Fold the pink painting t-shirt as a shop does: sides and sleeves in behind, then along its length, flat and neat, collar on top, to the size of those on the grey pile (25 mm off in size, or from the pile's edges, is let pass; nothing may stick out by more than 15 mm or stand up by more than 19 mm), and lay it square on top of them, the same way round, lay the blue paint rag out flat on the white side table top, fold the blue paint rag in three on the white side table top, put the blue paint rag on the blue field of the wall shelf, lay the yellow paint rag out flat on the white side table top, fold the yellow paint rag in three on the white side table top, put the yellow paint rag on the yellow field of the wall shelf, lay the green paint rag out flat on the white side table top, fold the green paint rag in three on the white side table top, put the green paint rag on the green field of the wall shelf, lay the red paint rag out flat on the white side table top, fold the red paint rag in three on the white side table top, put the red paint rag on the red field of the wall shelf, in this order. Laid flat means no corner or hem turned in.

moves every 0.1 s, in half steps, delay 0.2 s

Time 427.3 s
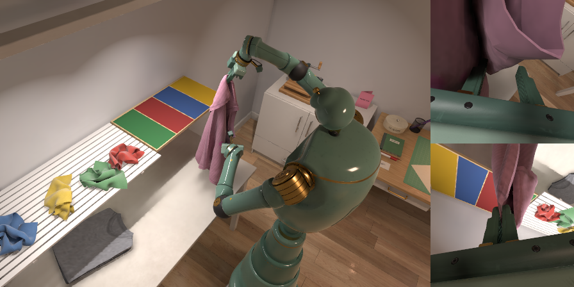C544 R531690547464591521504524403003e612675555 L548788542505557582600500494045e534760426

hold
hold
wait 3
L497504507500500500487
L493508511500500500471
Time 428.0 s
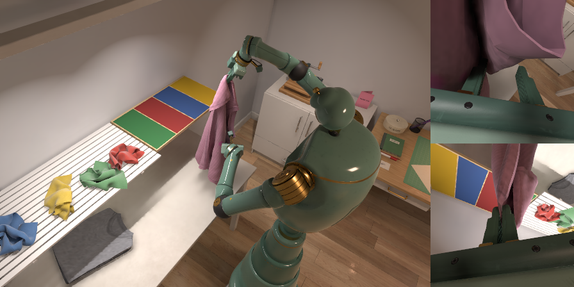C544 R531690547464591521504524403003e612675555 L548788542505557582600500494045e534760426

L492506510
L492502505500500500484
L489500502
L488500500
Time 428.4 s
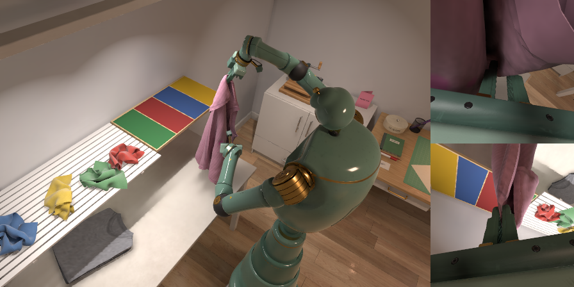C544 R531690547464591521504524403003e612675555 L546789544505557582600500494002e534760428

hold
hold
hold
hold
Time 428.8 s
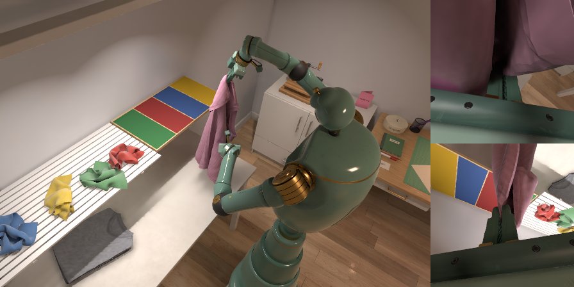C544 R531690547464591521504524403003e612675555 L545789544505557582600500494002e533759428

hold
hold
hold
hold
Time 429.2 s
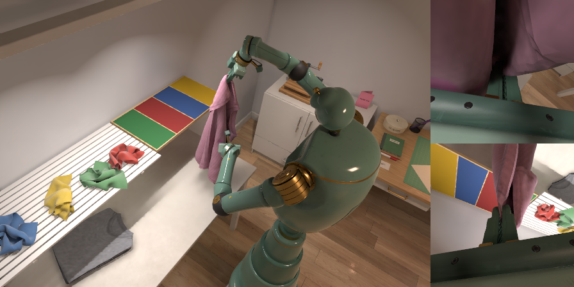C544 R531690547464591521504524403003e612675555 L545789544505557582600500494002e533759428

hold
hold
hold
hold
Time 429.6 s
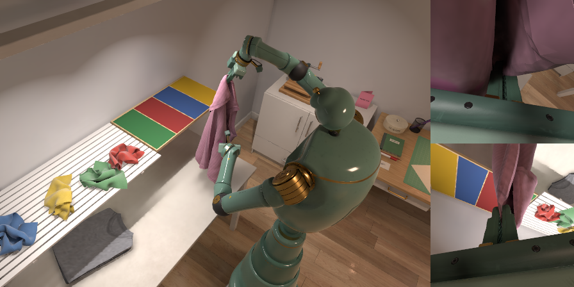C544 R531690547464591521504524403003e612675555 L545789544505557582600500494002e533759428

hold
hold
hold
hold
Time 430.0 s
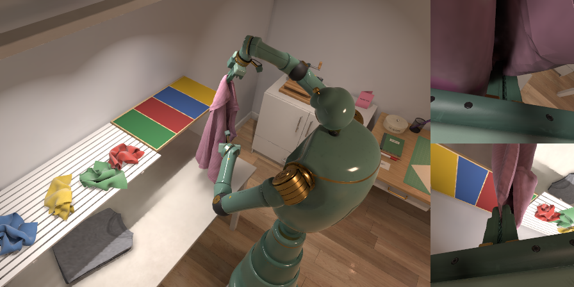C544 R531690547464591521504524403003e612675555 L545789544505557582600500494002e533759428

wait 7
R503498501498506501500 L501496490497502502500
R507500503495512503500 L503490479493504504500
R511504507492520505500 L507482465490504506500
R515506509488526507500 L509478454486506508500
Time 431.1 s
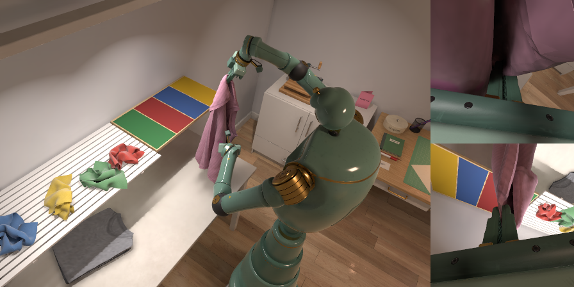C544 R532690548464591521500523403003e612675555 L545789543505559581600501493002e533759428

R515506509486528508500 L509478450485506510500
R516508511486530508500 L507478451485506510500
R514508510485528507500 L506478449484508508500
R512506509485528507500 L504478450484508508500
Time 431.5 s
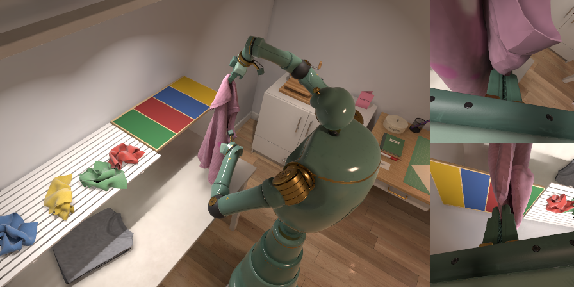C544 R534692550463591520480514403003e616676559 L546784533504567575599507489002e528756423

R514508510487530506500 L502474450483508511500
R515508509487530506500 L501472448483506511500
R515506509485528507500 L498472447484506508500
R514506510485528507500 L498472447484508508500
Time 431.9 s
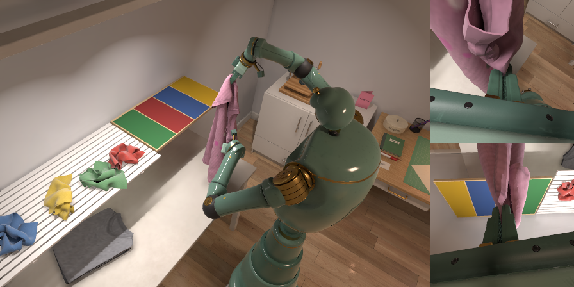C544 R537694552463591519459502409003e620676562 L547779522503575566598512482002e523750419

R514508510485530507500 L496470448482508509500
R512508511488530507500 L493468448482506509500
R513508513487528506500 L488464451485506510500
R515506512487528506500 L483462454485508510500
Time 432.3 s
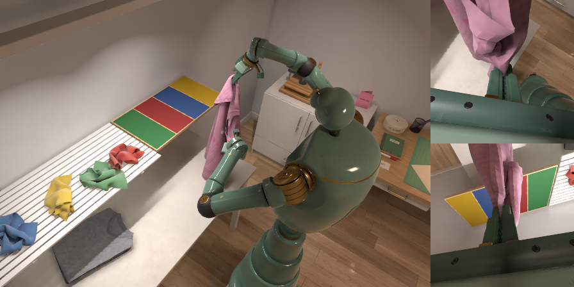C544 R540696555462591518440490421003e624676565 L546772511500582557596516476002e518743416

R515506509485528507500 L481462458484508508500
R515508509485528507500 L479462459484506508500
R514508510487530506500 L476458461483506511500
R514508510487530506500 L472454463483508511500
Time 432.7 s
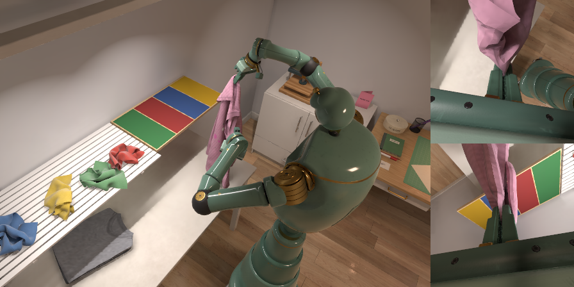C544 R543698558461591517425479437003e628676567 L542764501497588547593519470002e513733412

R514508510485528507500 L469454470484506508500
R515508512484528505500 L467452473484506508500
R515508512486530504500 L465452477485508510500
R515506512487530506500 L463452478485508510500
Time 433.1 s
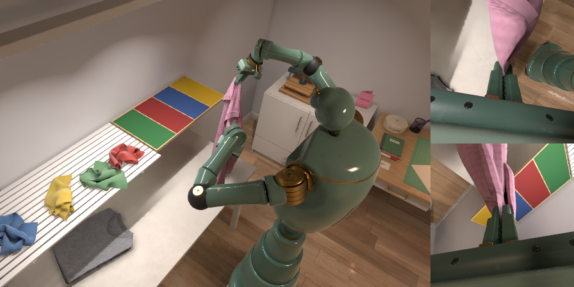C544 R546700561461591515413469461003e633677570 L534753493493593535590522462002e508719410

R515506509487528506500 L458450479483506511500
R515506509485528507500 L458446481483506511500
R515506509484528505500 L460446489485506510500
R515508512486530504500 L460446497485506510500
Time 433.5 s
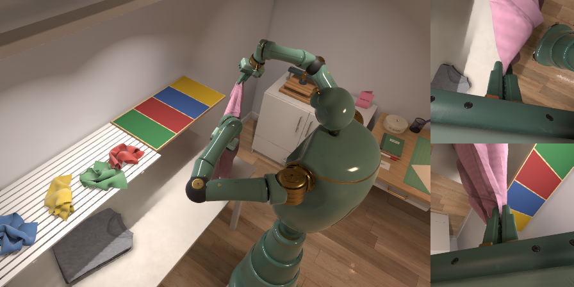C544 R549702563460591515409463482003e636677572 L527744489488596526586523455002e507711410

R514508510486530504500 L458446505485506510500
R514508510486528504500 L456446509485506510500
R514508510486528504500 L459448509485506510500
R515508512486530504500 L460448511485506510500
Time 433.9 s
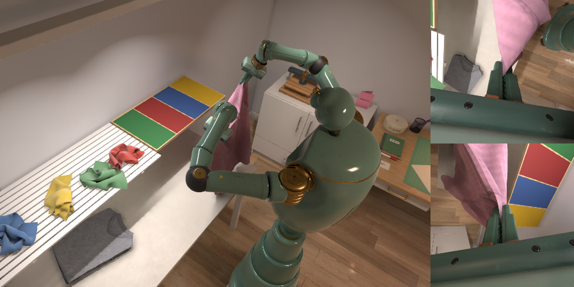C544 R552704566460591514409459510003e641677574 L516731489482597514582523448002e507697415

R515508509487528506500e522496505 L461450513485506510500
R515508509487528506500 L461452517486506511500
R514508510484530505500 L463454521486508511500
R514508510484528505500 L465458524485508510500
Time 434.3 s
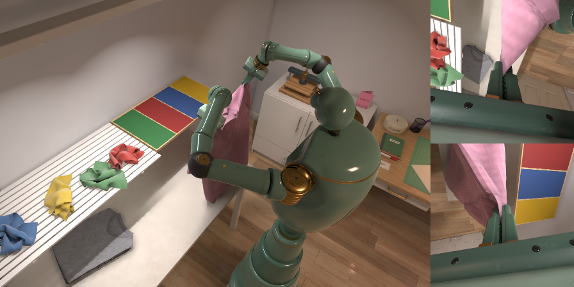C544 R555706568460591513416458534003e646677575 L507720492476597503578522442002e509688422

R514508510486528504500 L465456524485506510500e521452541
R514508510486528504500 L469458522487506510500e525448536
R511504507488522503500 L476464518489506509500
R509502504491514501500 L484476512493504507500
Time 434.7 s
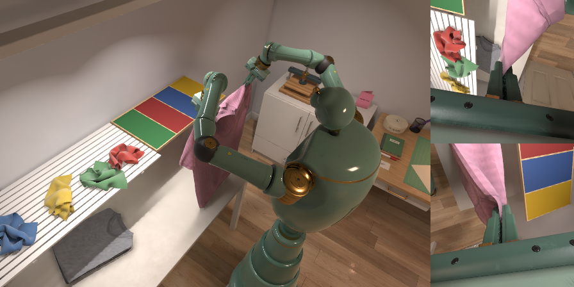C544 R558709571459590512427460556003e649678576 L499711498470595494574519435002e513678431

R504500502496508500500 L492488505
hold
hold
L501498497
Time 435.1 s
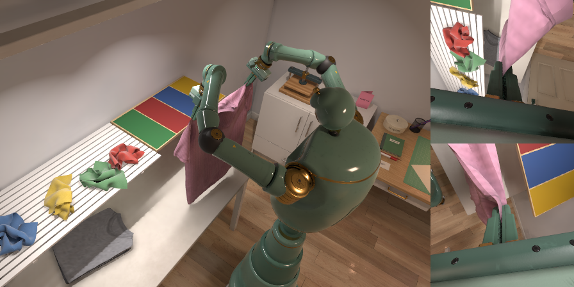C544 R559709572459591511432462563003e650678576 L497708499467594491572519433002e515675434

R502498499
hold
hold
hold
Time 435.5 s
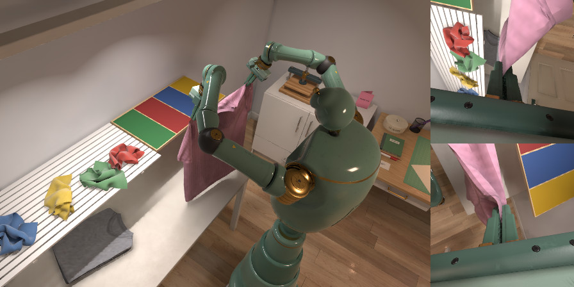C544 R559709571459591511432462562003e650678576 L497707499467594491572519433002e515675434

hold
hold
hold
hold
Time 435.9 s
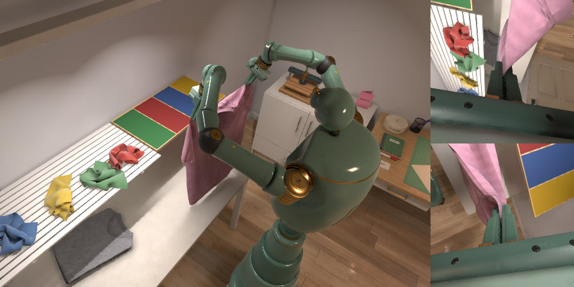C544 R559709571459591511432462562003e650678576 L497708499467594491572519433002e515675434

hold
hold
hold
hold
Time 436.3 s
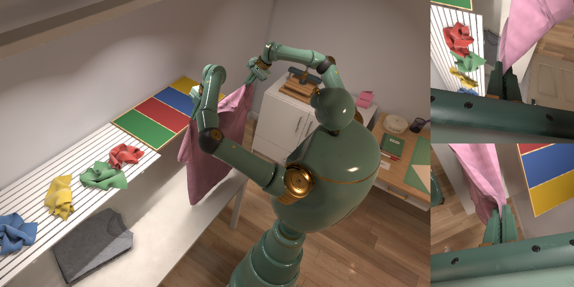C544 R559709571459591511432462562003e650678576 L497708499467594491572519433002e515675434

hold
hold
hold
hold
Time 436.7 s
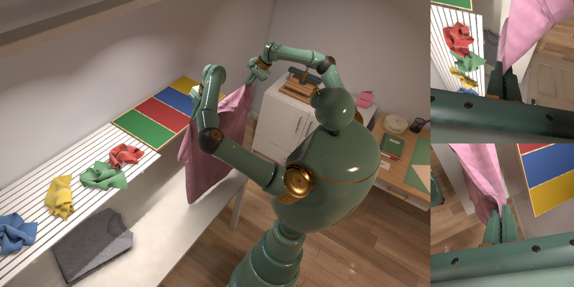C544 R559709571459591511432462562003e650678576 L497708499467594491572519433002e515675434

hold
hold
hold
hold
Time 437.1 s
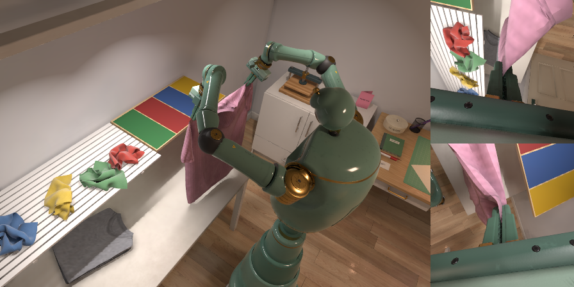C544 R559709571459591511432462562003e650678576 L497708499467594491572519433002e515675434

hold
hold
hold
hold
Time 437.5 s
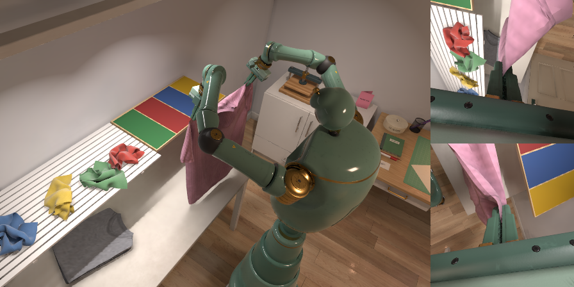C544 R559709571459591511432462562003e650678576 L497708499467594491572519433002e515675434

hold
hold
hold
hold
hold
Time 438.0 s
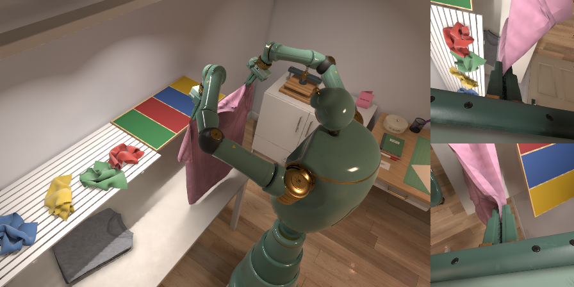C544 R559709571459591511432462562003e650678576 L497708499467594491572519433002e515675434

hold
hold
hold
hold
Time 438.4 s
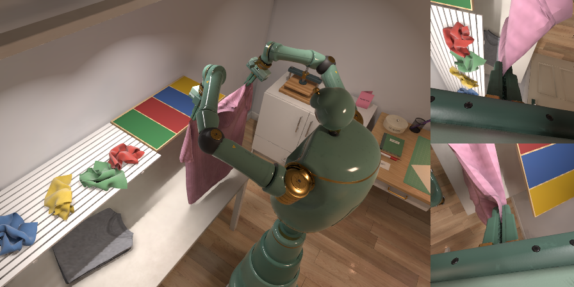C544 R559709571459591511432462562003e650678576 L497708499467594491572519433002e515675434

hold
hold
R504498502 L498500497
R507496503 L496500493e500494493
R508496505 L495500492
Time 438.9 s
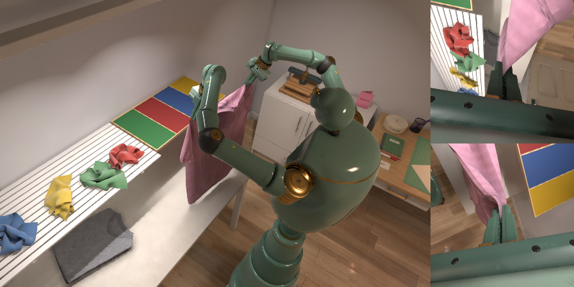C544 R559709572459591511432462562003e650678576 L497708499467594491572519433002e515675434

R506498506 L496498493
R506500506 L496498493e500494493
R507500507 L496498493
R507500507 L495498492
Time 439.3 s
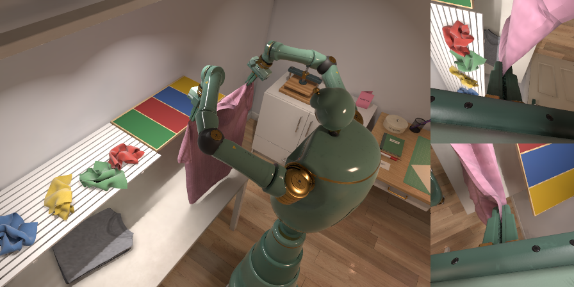C544 R560709573459591511432462562003e651678576 L496708498467594491572519433002e515675433

R506500506 L495498492
R505498504 L495498492
R506498506 L497498492
R509498506 L497498492
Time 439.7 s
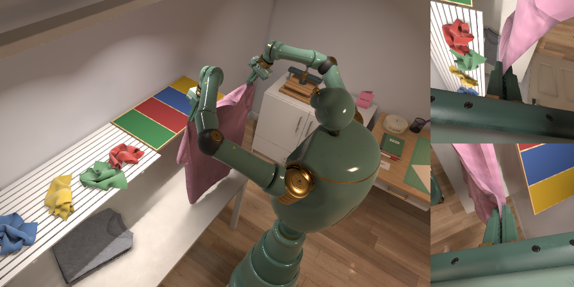C544 R561709574459591511432462562003e653679577 L494708496467594491572519433002e514674431

R509498506 L496498493
R508498505 L496500493
R508498505 L495500492
R506498506 L494498490
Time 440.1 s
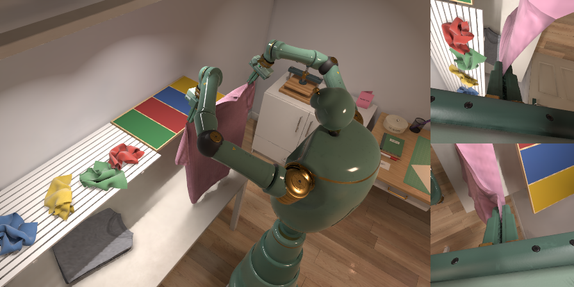C544 R563709576459591511432462562003e654679577 L493708495467594491572519433002e514674430

R501498497 L502498499
hold
hold
hold
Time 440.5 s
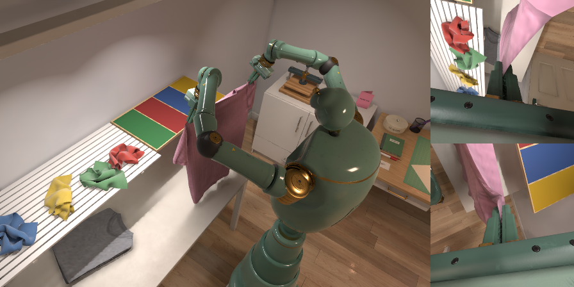C544 R563709576459591510432462562003e654679577 L493708495467594491572519433002e514674429

hold
hold
hold
hold
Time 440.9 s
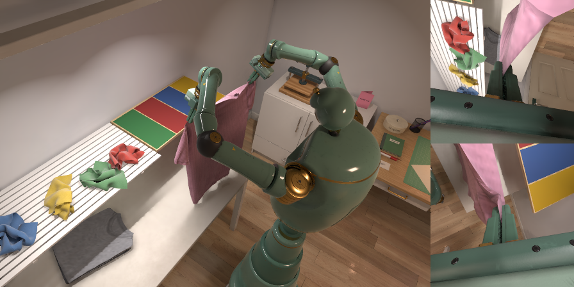C544 R563709576459591510432462562003e654679577 L493708495467594491572519433002e514674429

hold
hold
hold
hold
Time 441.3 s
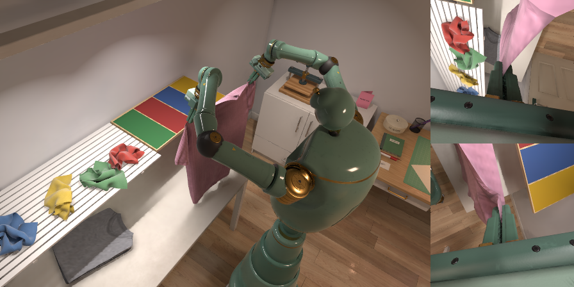C544 R563709576459591510432462562003e654679577 L493708495467594491572519433002e514674429

hold
hold
hold
hold
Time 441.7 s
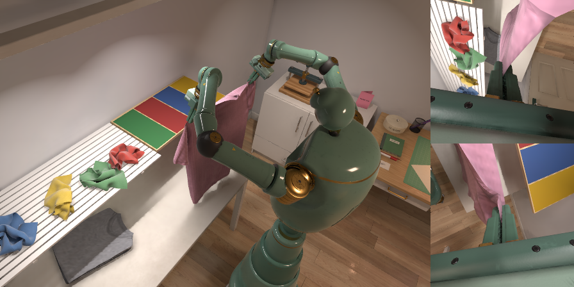C544 R563709576459591510432462562003e654679577 L493708495467594491572519433002e514674429

hold
hold
hold
hold
hold
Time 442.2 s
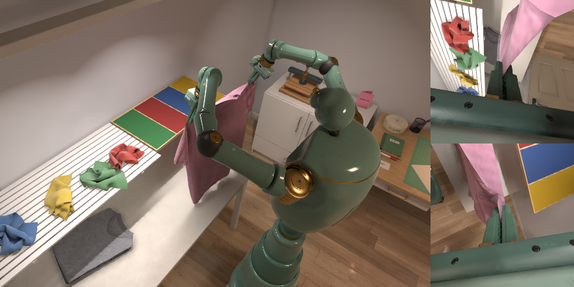C544 R563709576459591510432462562003e654679577 L493708495467594491572519433002e514674429

hold
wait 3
R501500502 B502498496
B505494489
R502500503 B508490481
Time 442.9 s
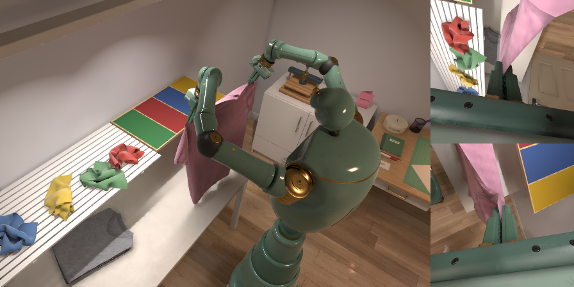C544 R563709576459591511432462562003e654679577 L493708495467594491572519433002e514674429

B511486473
B513482466
L502498503 B516478459
B519475453
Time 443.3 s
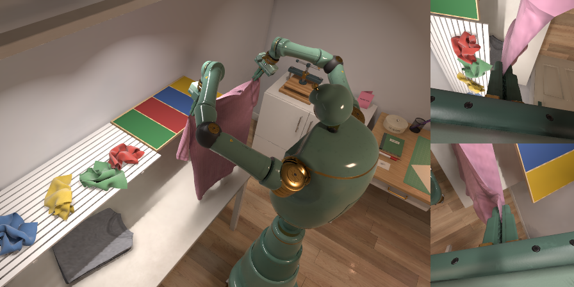C544 R573709589460591514437462568003e665679582 L497708513466594494566519428002e513674447

B520472449
B521470445
B523469442
B524467439
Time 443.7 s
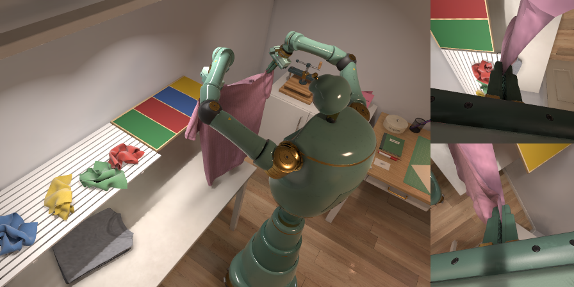C544 R597709610463591520448462577003e686679590 L510708548466594499554519418002e515674479

B524466439
B523467440
B523468441
B523469443
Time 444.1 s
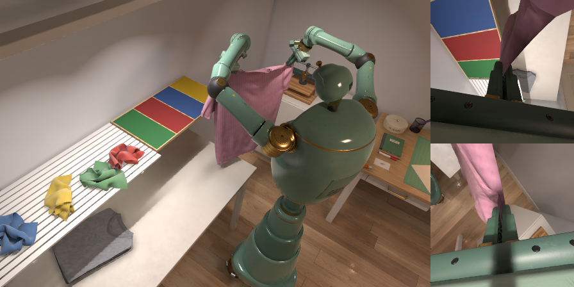C544 R629709632467591526463462585003e713679595 L532708586466594505538519410002e524674518

B521471446
B519473450
B518476455
B515480462
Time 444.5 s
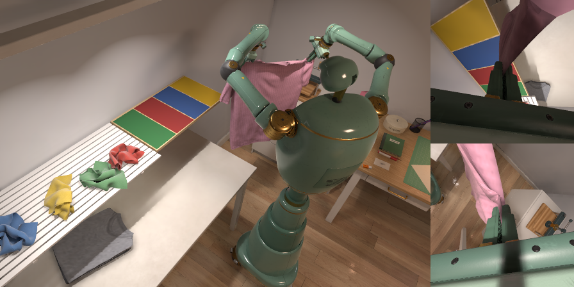C544 R660709645472591531478462590003e737679595 L557708616467594511523519405002e538674550

B512484469
B510487477
B507491485
B503496492
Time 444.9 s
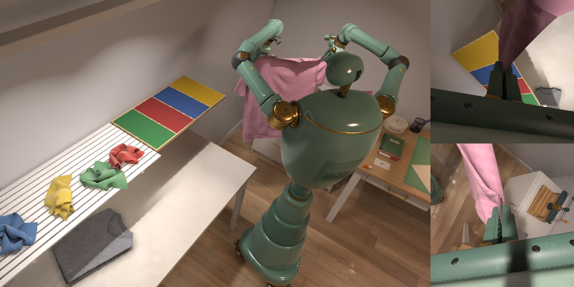C544 R680709650475591534487462592003e751679593 L574708632468594514513519403002e549674568

hold
hold
hold
hold
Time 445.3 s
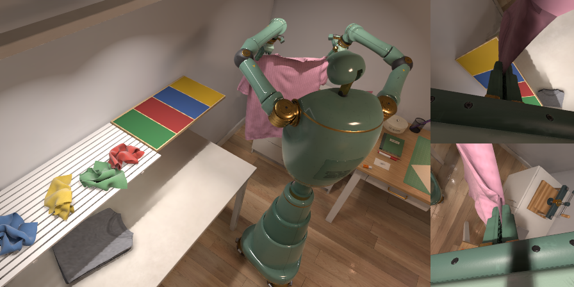C544 R683709651475591534488462592003e753679592 L577708634469594515512519403002e550674570

hold
hold
hold
hold
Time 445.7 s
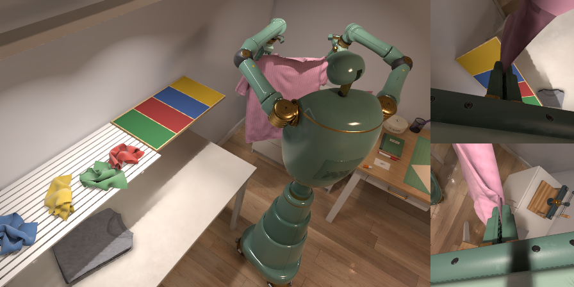C544 R682709651475591534488462592003e753679592 L577708634469594515512519403002e550674570

hold
R502502499 L500502500
R502510499e499514503 L502510499e501504497
R500516500e499526503 L501516497e500508496
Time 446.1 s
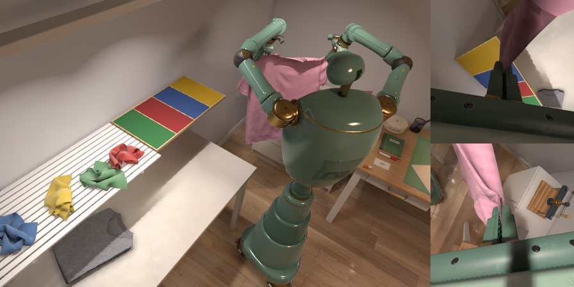C544 R682709650476591534488462592003e753679592 L576708633469594515512519403002e550674570

R500522500e499532503 L499522498e500514496
R501526497e499534503 L497526499e501522497
R501534497e501540502 L499534498e499530498
R502542499e500544504 L500540500e499534498
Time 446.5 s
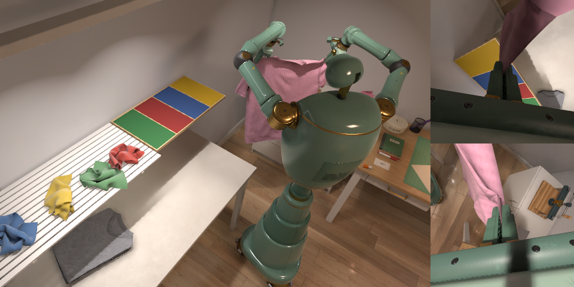C544 R682713650475591534488462592003e753684593 L576712633469594515512519403002e550676569

R501546502e502548503 L500546500e497536499
R500548500e502550503 L500550500e497540499
R502548499e502550503 L499548498e497540499
R502546499e502550503 L499544498e497540499
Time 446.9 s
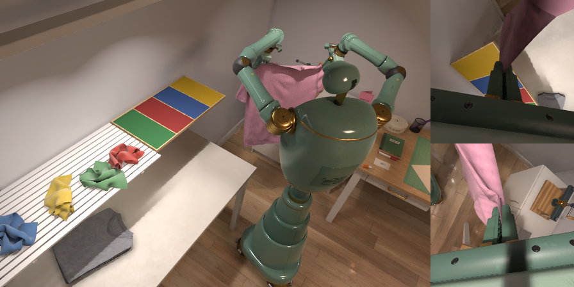C544 R682724651475591534488462592003e753696594 L577723634469594515512519403002e550686569

R502542499e500546504 L501542497e498540501
R502542499e500546504 L501542497e498540501
R502544499e502548503 L499544498e497542502
R499544498e502546503 L500544500e497540502
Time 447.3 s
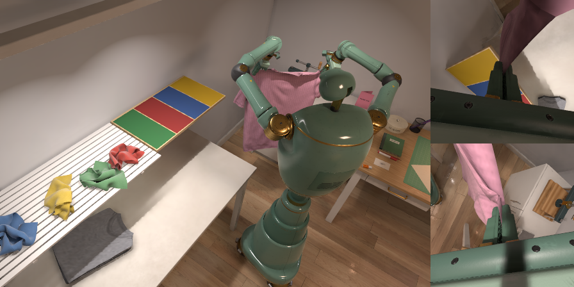C544 R682733651476591534488462592003e753705595 L577732633469594515512519403002e550693569

R499540498e500542504 L500540500e498536501
R502540499e500544504 L499540498e497538502
R502540499e501544506 L499540498e497540502
R500540500e501544506 L500540500e498538504
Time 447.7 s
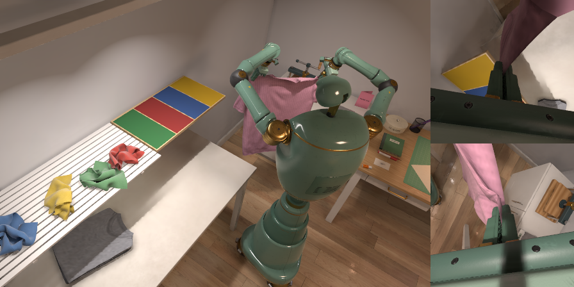C544 R682743651476591534488462592003e754715596 L576742634469594515512519403002e549701570

R502542499e501542506 L500540500e498538504
R502538499e501540506 L499538498e497536502
R502540499e501542506 L499542498e495538503
R500538500e501540506 L499538498e497536502
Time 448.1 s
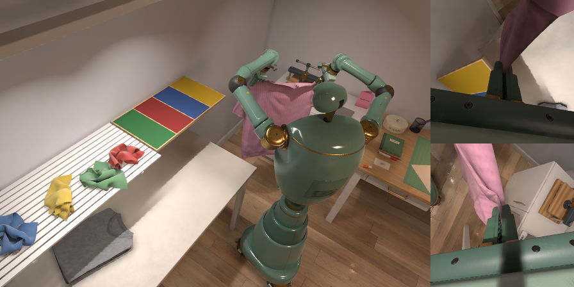C544 R682752651476591534488462592003e754725597 L577751634469594515512519403002e548710570

R500540500e501542506 L499538498e497536502
R502544499e503546508 L499542498e496540505
R502542499e503544508 L500542500e496540505
R502540499e503544508 L500542500e496538505
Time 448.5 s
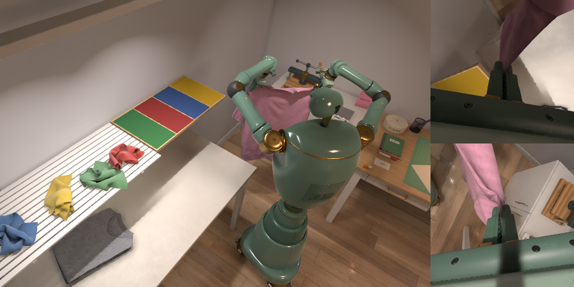C544 R682763651476591534488462592003e755737598 L576762634469594515512519403002e547721571

R501540497e503542508 L499540498e496536505
R499542498e503542508 L499542498e494538506
R500538500e501540509 L499540498e496536505
R502540499e501542509 L499540498e496538505
